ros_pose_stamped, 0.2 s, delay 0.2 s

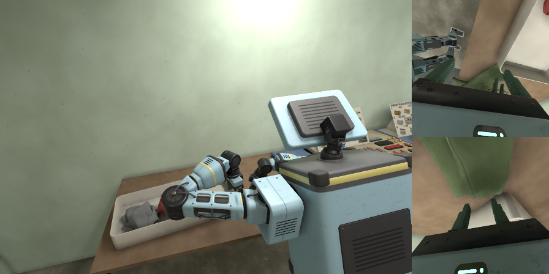R 480 143 87, 17 34 -93, -89 45 0, 46. L 308 293 239, 2 -9 -100, 99 15 1, 110. Base. Camera -449 529 906, 91 -14 -40, -19 -98 -9
right_pose: {position: {x: 0.4797, y: 0.1432, z: 0.0865}, orientation: {x: -0.514, y: 0.836, z: 0.101, w: 0.164}}
right_gripper: {position: 0.0456}
left_pose: {position: {x: 0.3084, y: 0.2926, z: 0.2392}, orientation: {x: 0.652, y: 0.756, z: -0.028, w: 0.037}}
left_gripper: {position: 0.1100}
base: {forward: 0.0000, left: 0.0000, turn_left: 0.000}

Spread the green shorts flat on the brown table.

right_pose: {position: {x: 0.4803, y: 0.1507, z: 0.0819}, orientation: {x: -0.511, y: 0.836, z: 0.104, w: 0.169}}
left_pose: {position: {x: 0.3064, y: 0.2930, z: 0.2414}, orientation: {x: 0.646, y: 0.762, z: -0.032, w: 0.039}}
